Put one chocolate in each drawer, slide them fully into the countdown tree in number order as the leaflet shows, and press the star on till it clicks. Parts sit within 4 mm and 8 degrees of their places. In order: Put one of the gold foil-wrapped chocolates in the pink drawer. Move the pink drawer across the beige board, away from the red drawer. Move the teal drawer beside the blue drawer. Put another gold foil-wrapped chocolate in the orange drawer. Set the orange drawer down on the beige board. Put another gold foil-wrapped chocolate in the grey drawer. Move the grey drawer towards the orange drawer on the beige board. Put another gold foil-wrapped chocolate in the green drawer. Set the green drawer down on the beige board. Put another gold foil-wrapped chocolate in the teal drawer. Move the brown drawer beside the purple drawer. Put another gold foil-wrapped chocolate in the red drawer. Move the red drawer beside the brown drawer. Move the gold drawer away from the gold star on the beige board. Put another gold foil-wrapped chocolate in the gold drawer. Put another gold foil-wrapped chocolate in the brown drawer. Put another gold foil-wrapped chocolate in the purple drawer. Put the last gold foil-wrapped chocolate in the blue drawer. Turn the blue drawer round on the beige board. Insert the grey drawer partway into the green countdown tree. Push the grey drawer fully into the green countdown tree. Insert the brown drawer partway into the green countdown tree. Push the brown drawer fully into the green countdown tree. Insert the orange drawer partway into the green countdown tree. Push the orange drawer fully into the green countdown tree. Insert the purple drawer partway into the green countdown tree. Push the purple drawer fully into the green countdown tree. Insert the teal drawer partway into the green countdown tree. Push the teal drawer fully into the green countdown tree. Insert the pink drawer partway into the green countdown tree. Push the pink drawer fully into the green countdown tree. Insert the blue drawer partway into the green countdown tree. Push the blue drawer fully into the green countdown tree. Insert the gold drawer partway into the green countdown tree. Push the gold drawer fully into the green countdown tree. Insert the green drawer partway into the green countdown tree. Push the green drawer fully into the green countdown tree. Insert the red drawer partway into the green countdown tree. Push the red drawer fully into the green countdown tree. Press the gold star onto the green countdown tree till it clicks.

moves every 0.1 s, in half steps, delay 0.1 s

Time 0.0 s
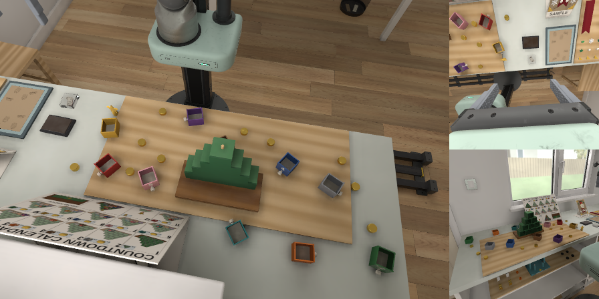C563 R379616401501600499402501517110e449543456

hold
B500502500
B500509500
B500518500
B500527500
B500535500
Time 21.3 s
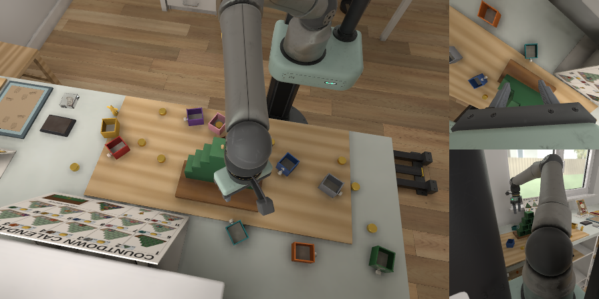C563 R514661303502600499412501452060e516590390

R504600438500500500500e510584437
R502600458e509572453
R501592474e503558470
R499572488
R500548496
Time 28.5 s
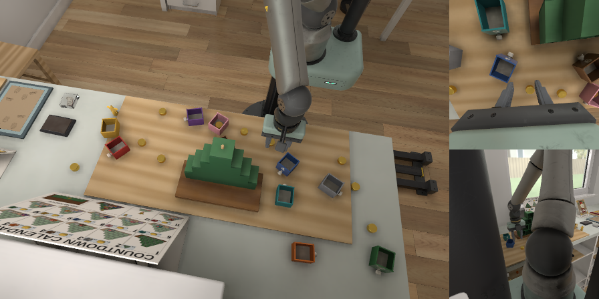C563 R544688356500600498402501520044e526562414

R493518546e502492516
R498512522
R499504506
hold
hold
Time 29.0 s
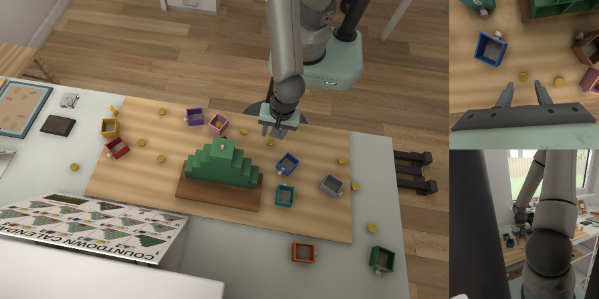C563 R543691365500600498402501521044e527559419

R502504496
R503508494
R500516496
R500524498
R502530498
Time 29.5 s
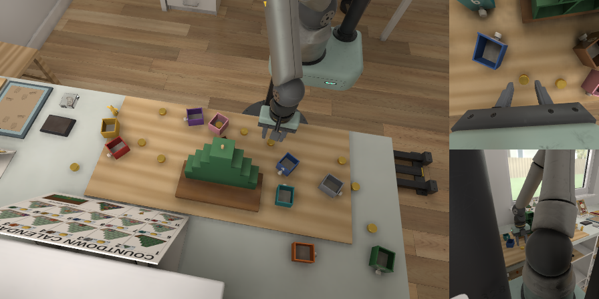C563 R543693364500600499402501521044e526561417

R500530500
R500526500
R500518500
R500508500
hold
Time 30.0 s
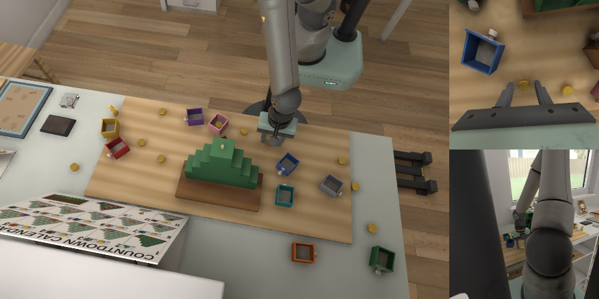C563 R543700364500600499402501521044e525564411

R500500500
hold
R500500500500500500474
hold
hold
hold
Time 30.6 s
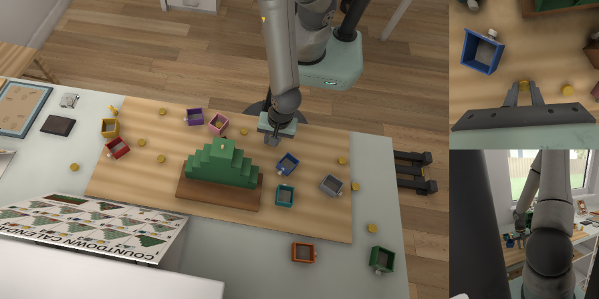C563 R543700364500600499402501521023e525564411

R500496500
R500472496
R501444488
R503428466e507480535
R508428438500498502500e505490513
R513450413502496504500e503510472
